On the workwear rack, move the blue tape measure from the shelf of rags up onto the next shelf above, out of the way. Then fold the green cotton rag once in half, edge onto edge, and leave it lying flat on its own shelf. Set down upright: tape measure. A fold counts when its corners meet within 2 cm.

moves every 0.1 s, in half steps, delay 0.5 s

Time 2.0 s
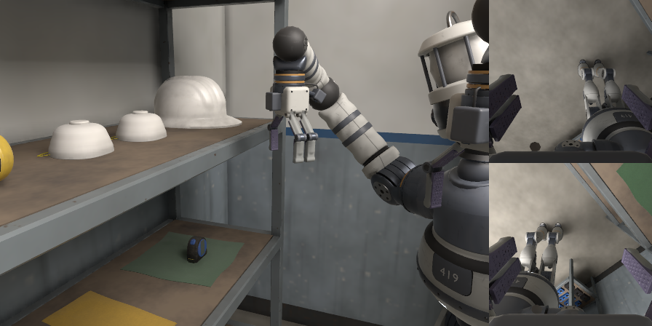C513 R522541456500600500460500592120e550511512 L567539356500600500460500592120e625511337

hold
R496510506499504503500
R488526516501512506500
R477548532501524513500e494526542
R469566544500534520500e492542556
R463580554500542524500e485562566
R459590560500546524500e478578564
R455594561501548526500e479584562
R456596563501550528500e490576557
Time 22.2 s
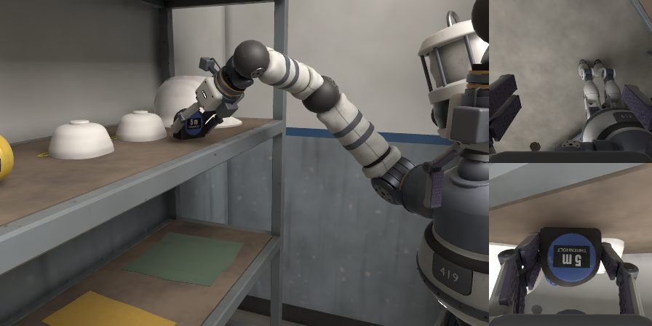C513 R469526471442560555431500428072e544510489 L567539356500600500460500592120e625511337

hold
hold
hold
hold
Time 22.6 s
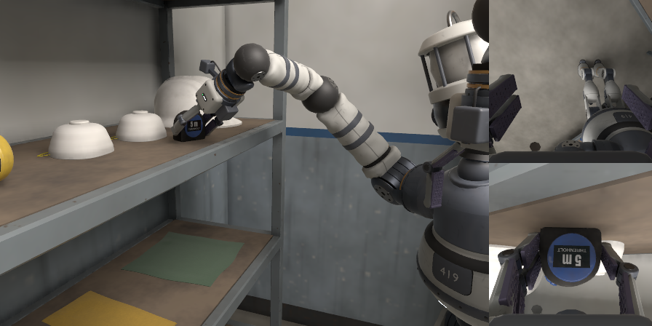C513 R469527471442560555431500427072e544510489 L567539356500600500460500592120e625511337

hold
R500500500500500500527
hold
hold
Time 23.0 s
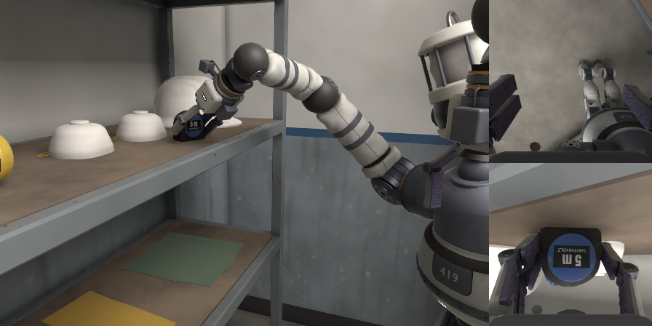C513 R469527471442560555431500428072e544510489 L567539356500600500460500592120e625511337

hold
hold
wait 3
R508494492
R519484483
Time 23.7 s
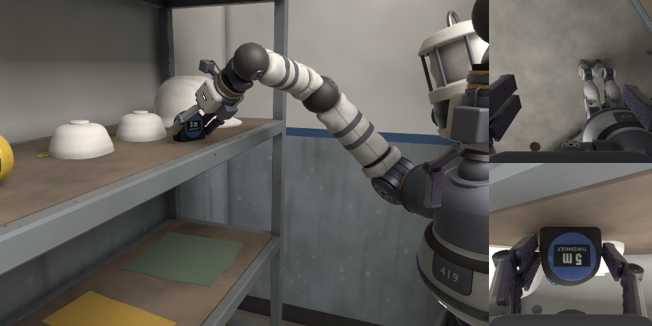C513 R469527471442561555431500428089e544510489 L567539356500600500460500592120e625511337

R533470470
R545458458
R551452451
R549454452
R535466465502500499500
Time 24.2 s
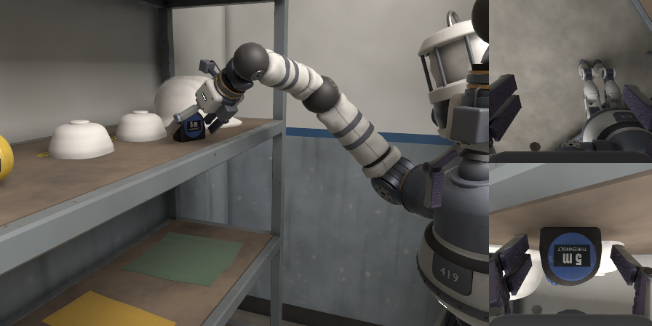C513 R470527470442561555431500428099e544510489 L567539356500600500460500592120e625511337

R517482484
R505496496
hold
hold
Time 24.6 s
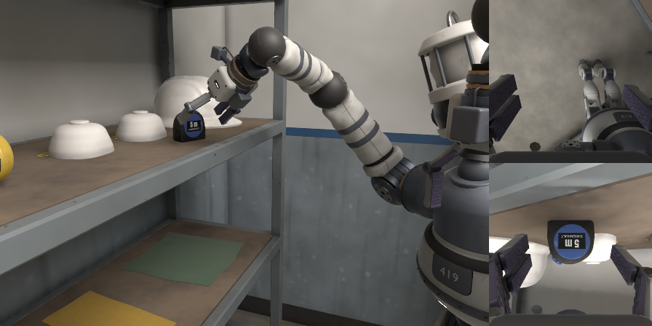C513 R476520464442561555431499428099e548507483 L567539356500600500460500592120e625511337

R514500487493492499497e501498517
R532502473486484498491
R555502456475472498500
R571506442468468497485
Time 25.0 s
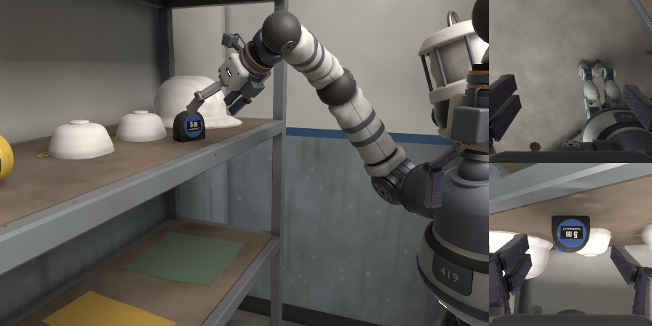C513 R482515459442560555431500428099e551505478 L567539356500600500460500592120e625511337

R581528445461472495500e509494570
R578556459456486493493e493510573
R559584489459512492500e482520567
R537604519465534489500e478524554
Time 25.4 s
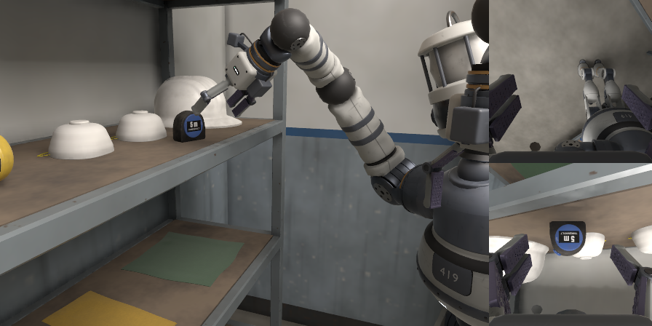C513 R486515455439564547436496423099e552505481 L567539356500600500460500592120e625511337

R521612537471546489500e476526545
R514618542473550488497e475532542
R515614544473552488500e476534539
R515616544475552487500e476536539
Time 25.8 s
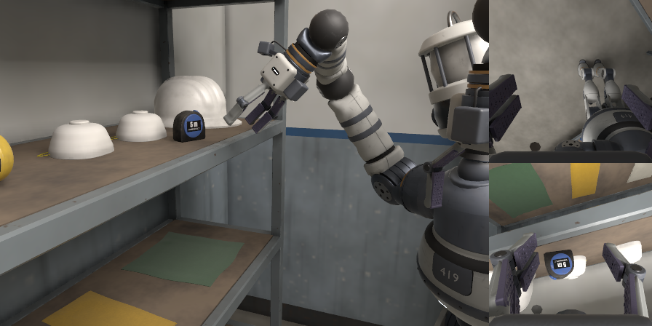C513 R501522446435573520448476418082e554503494 L567539356500600500460500592120e625511337

R515614544475552487500e477538541
R514612542475552487496e479540542
R514612542475552489500e478546545
R514612542475550489500e472564550
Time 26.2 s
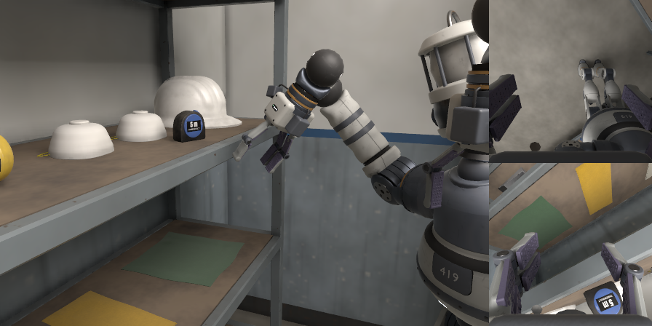C513 R505544453445581522425465443079e550508504 L567539356500600500461500592120e625511337

R510612543474550492500e474572555
R506612548475550493500e484572557
R489602553479546498500e496564556
R472594560485540505497e501564552
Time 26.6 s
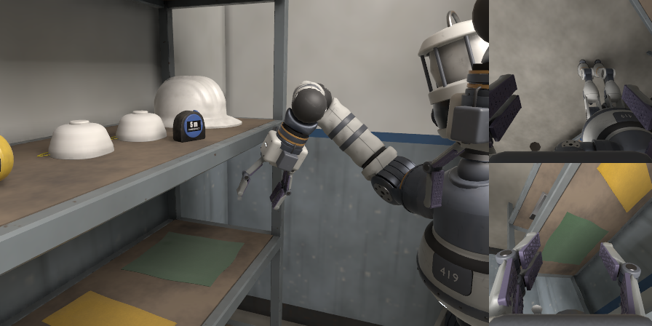C513 R508566461460588524409465479075e545515512 L567539356500600500461500592120e625511337

R449578567490532513500
R431562572498524521500
R417548574504518524500
R411538575508512529500
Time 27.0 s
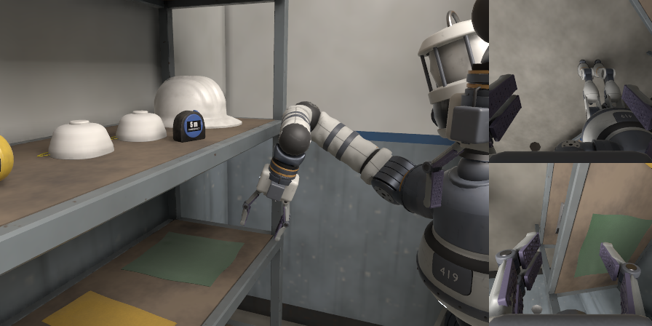C513 R509588470472594521406468516075e541528522 L567539356500600500461500592120e625511337

R408532574510510528500
R407532576511510530500
R412530572510510528500
R416530568510510526500e493526505
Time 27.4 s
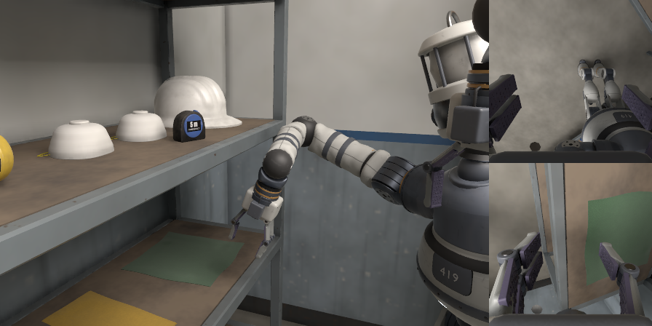C513 R498603483468592521415462537072e541539532 L567539356500600500460500592120e625511337

R431532552507506521500
R447536534505504515500
R465538520
R475530509
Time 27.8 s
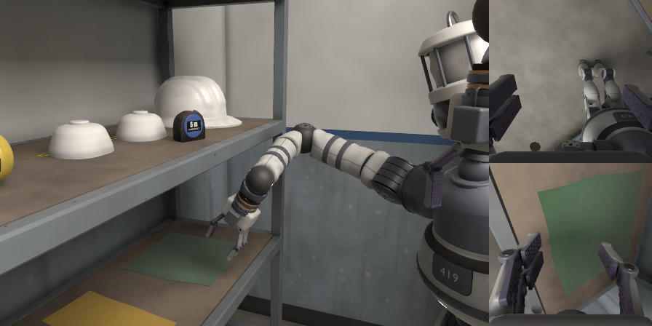C513 R483610495456585528425448541072e542545535 L567539356500600500460500592120e625511337

R486516504
hold
hold
R499500498
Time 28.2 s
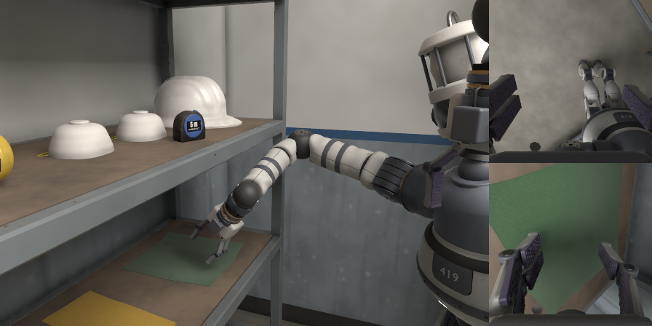C513 R469618507447577535436436542072e541549535 L567539356500600500460500592120e625511337

hold
R500502500
R500506500
R500510500
R500512500
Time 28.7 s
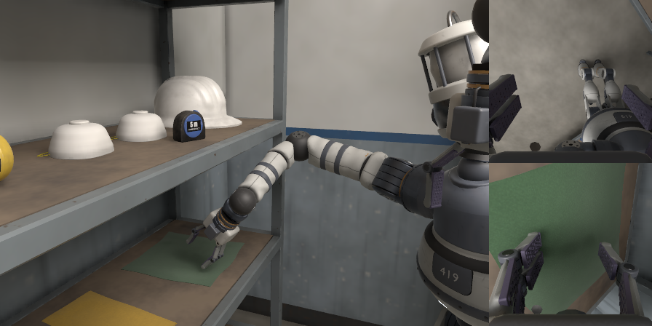C513 R467621507446576535436436542072e539550534 L567539356500600500460500592120e625511337

R500512500
R500514500
R500514500
R500512500
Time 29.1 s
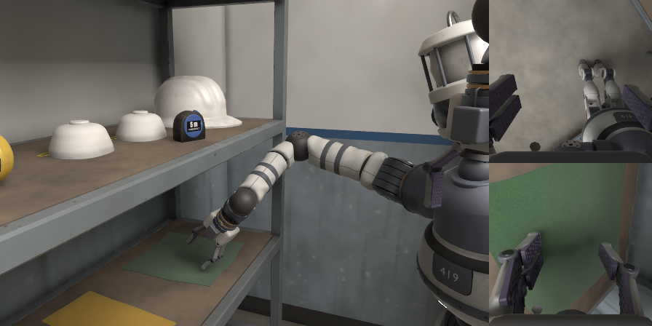C513 R467622507446576535436435542072e539550533 L567539356500600500460500592120e625511337

R500500500
hold
hold
hold
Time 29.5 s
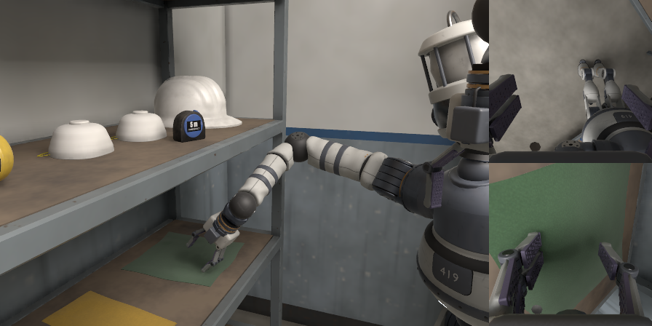C513 R467624507446576535436435542072e538551533 L567539356500600500460500592120e625511337

R500500500
hold
hold
R504504498500498500500
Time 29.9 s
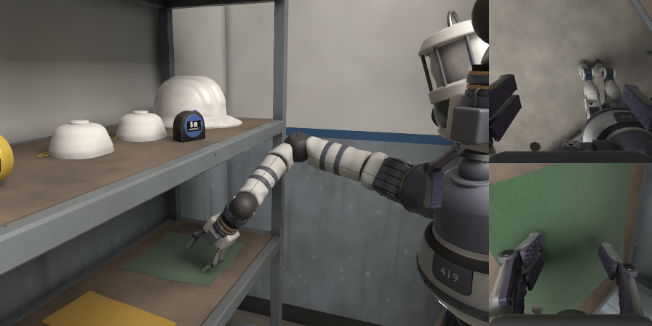C513 R467625507446577535436436542071e538551533 L567539356500600500460500592120e625511337

R513504494500496500500
R530504484500490500500
R546504475500482500500
R561504469500478500500
R565502465500476500500
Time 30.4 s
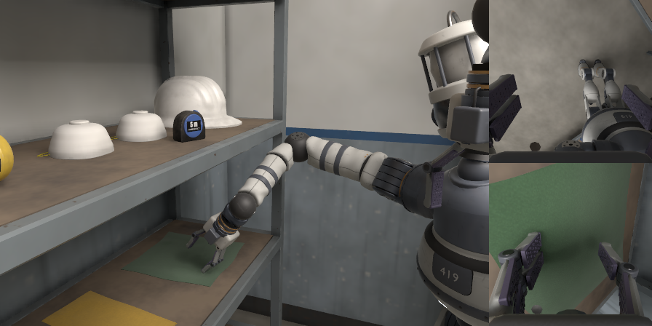C513 R467624507446576535436436542072e538551533 L567539356500600500460500592120e625511337

R567502464500476500500
R563502465499476498500
R553504472499480498500
R539504480501486497500
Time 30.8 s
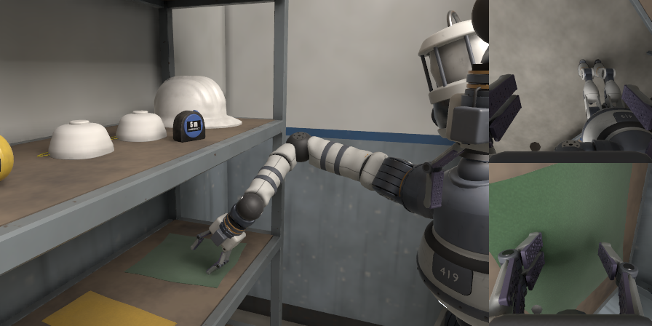C513 R472625505444576532434435537071e540552535 L567539356500600500461500592120e625511337

R521504488502492499500
hold
R502502499
hold
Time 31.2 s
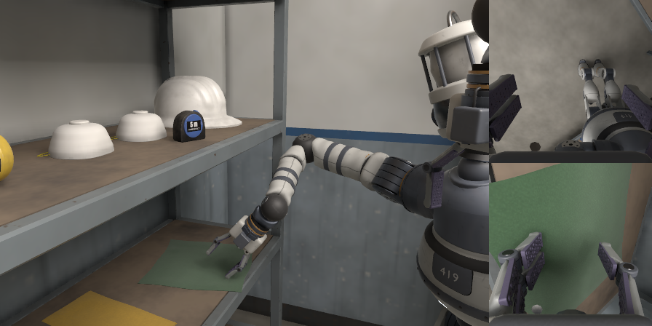C513 R484624498439576522429435526071e546554541 L567539356500600500460500592120e625511337

hold
hold
R504484500
R510466493500502500504
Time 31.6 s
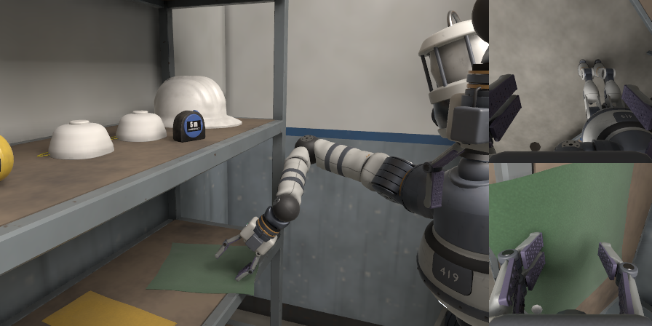C513 R489625495438576518427435521071e547555543 L567539356500600500461500592120e625511337

R527458473501508506500
R543466448504514509508
R557482427507520512500e414450394 Le500500500
R563496415508526514509
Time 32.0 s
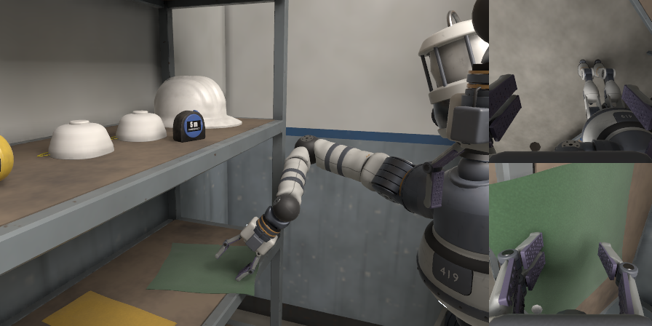C513 R490625495438576518427435521071e547555543 L567539356500600500461500592120e625511337

R564504413507526516500
R557506420506522515500e429476330
R543504439505516511500e459476358
R530502458503512507500e482474394
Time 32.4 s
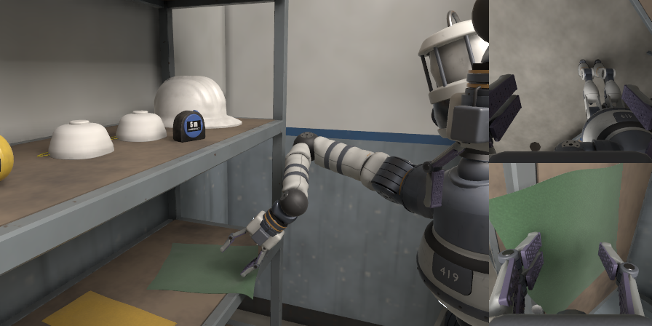C513 R493619492437575520429434523072e545551540 L567539356500600500460500592120e625511337

R517504479e494488442
hold
hold
R500500500
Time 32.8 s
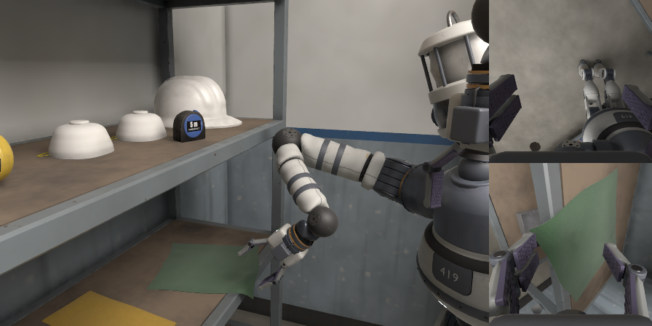C513 R506618475434566535441425530083e527545510 L567539356500600500461500592120e625511337

hold
R500508500501502502505e499500487
R499522503505504507500e495504463
R498538505508508514510e493512429
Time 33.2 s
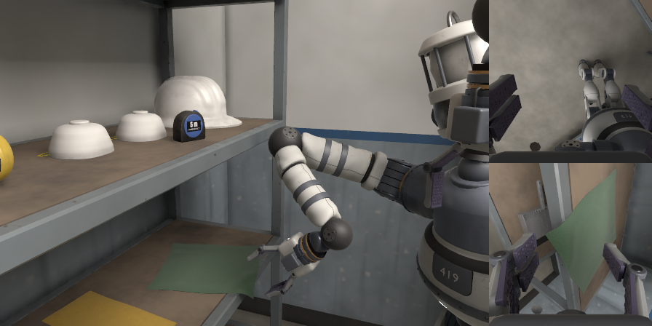C513 R510618469433563540446422532083e525542496 L567539356500600500460500592120e625511337

R496556506513512518500e491526401
R491556510513514518504e499534398
R487552515512512517500e502534416
R480534520507508512500e503522453
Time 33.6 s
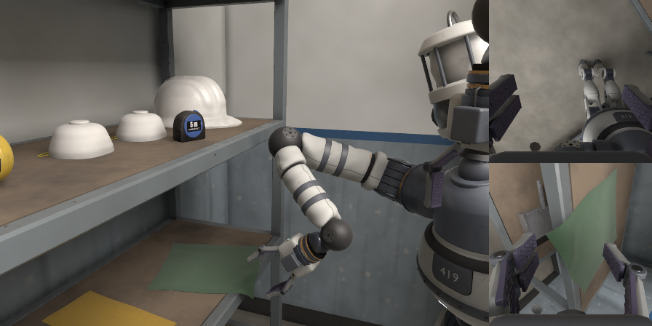C513 R510619469433563540447422533083e525542495 L567539356500600500460500592120e625511337

R473516523505504507500
R471502524
R472496521
R480498515
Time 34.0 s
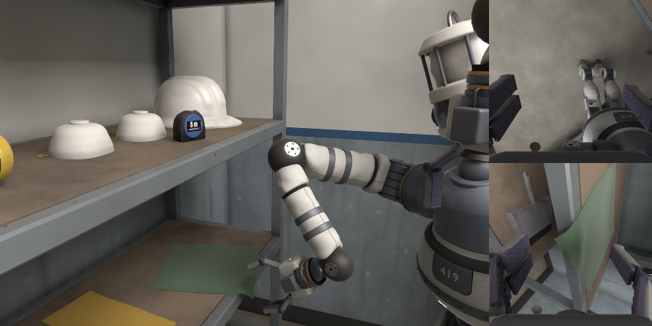C513 R509629471430551551459414530097e524546478 L567539356500600500460500592120e625511337

hold
hold
hold
R500498500500500500476
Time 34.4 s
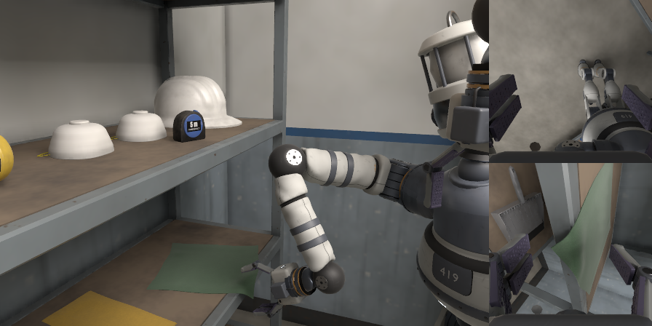C513 R504632476430546554464411528097e524549473 L567539356500600500460500592120e625511337

hold
hold
hold
hold
hold
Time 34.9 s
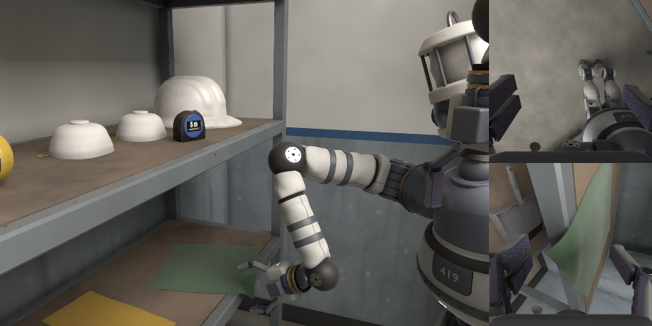C513 R502632477430546554463411528097e524548475 L567539356500600500460500592120e625511337

R500500500500500500478
hold
hold
hold
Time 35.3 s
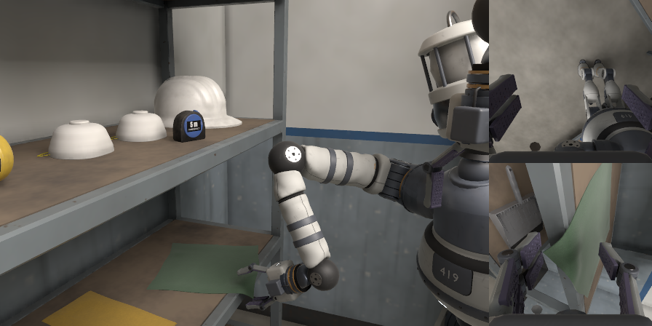C513 R502632477430546554463411528073e524547476 L567539356500600500460500592120e625511337

R500500500500500500481
hold
hold
hold
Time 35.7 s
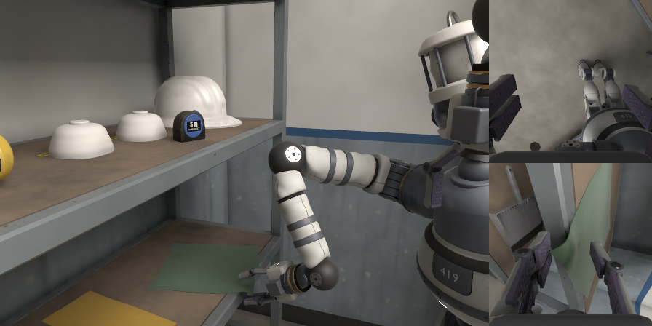C513 R502632477430546554463411528051e524547476 L567539356500600500461500592120e625511337

R500500500500500500483
hold
hold
hold
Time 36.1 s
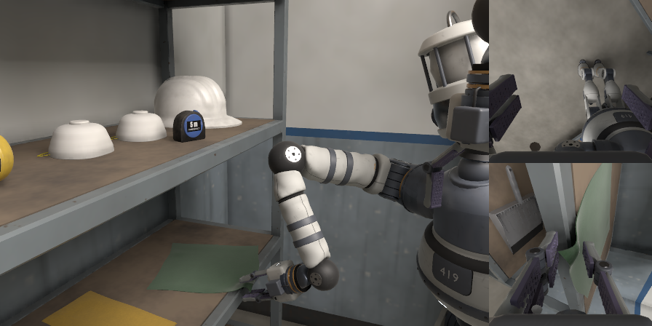C513 R502632477430546554463411528032e524547476 L567539356500600500460500592120e625511337

R500498500500500500485
hold
hold
hold
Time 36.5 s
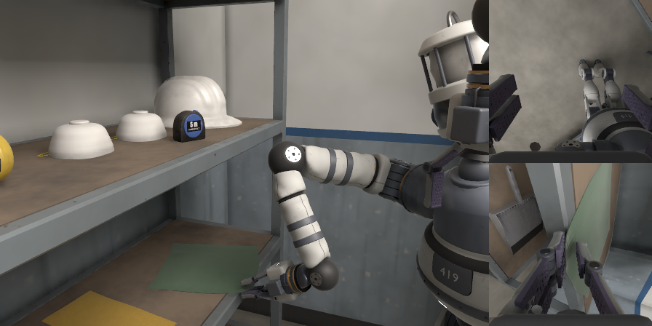C513 R502632477430546554463411528015e524547476 L567539356500600500460500592120e625511337

hold
hold
hold
hold
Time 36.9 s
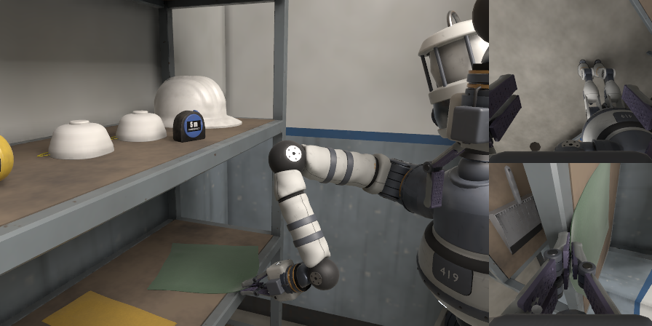C513 R502631477429546554464411528002e524547476 L567539356500600500460500592120e625511337

R495488502496500486500
R488474503490498474500
R484460503486496464500
R481454502487494460500
R478450501486494458500e534436601
R477452502485494461500e535454598
R473450503479488472500e539468603
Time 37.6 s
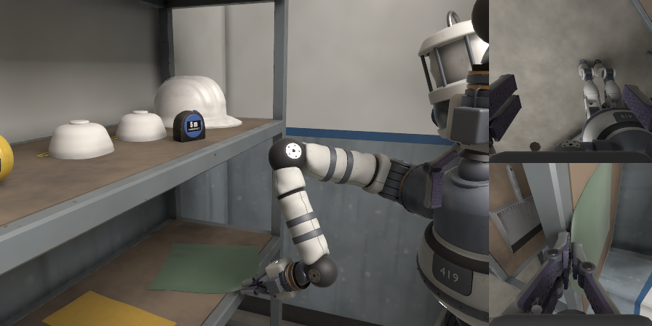C513 R501630477432550554459413529002e524546477 L567539356500600500461500592120e625511337

R467452506473482484500
R464456507469480499500
R463464510466480508500
R462468508465480515500e545548616
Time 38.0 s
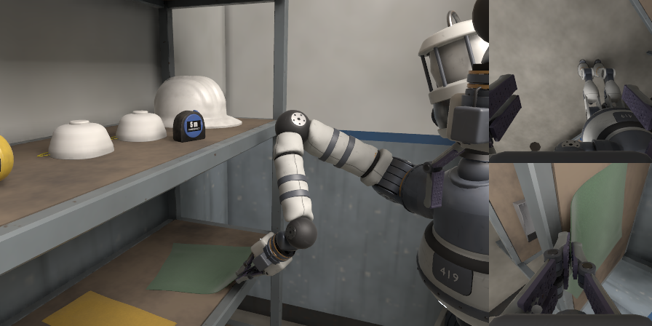C513 R497621477446571546437430534002e529531494 L567539356500600500460500592120e625511337

R462470508465478515500e545584622
R458474508465478515500e548602614
R452478510466476513500e547608591
R447486508467474510500e541600567
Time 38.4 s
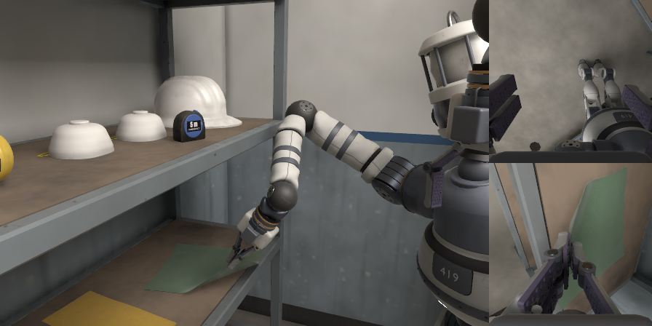C513 R491612478449582525427443538002e537527515 L567539356500600500460500592120e625511337

R441488511468472507500e536580547
R444494512472472506500e524552529
R449496509475476507500e515532515
R466494506483484505500e508516508
